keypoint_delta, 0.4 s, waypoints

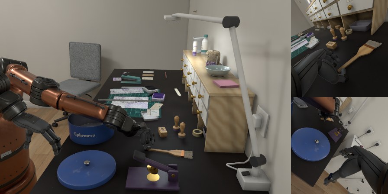R -297 386 599, 0 100 0, 100 0 -8, 81, tips 13 -10 103, 18 89 104, 3 90 105, -11 90 102. L 30 524 818, 45 87 -18, -37 0 -93, 14, tips 14 -20 90, 15 -57 91, 5 -36 62, -9 -34 56. Camera 1291, 0 35 93, 100 -1 0

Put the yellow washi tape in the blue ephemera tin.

L500504500502499505499499496t500499500i499499501m500500500r501500500
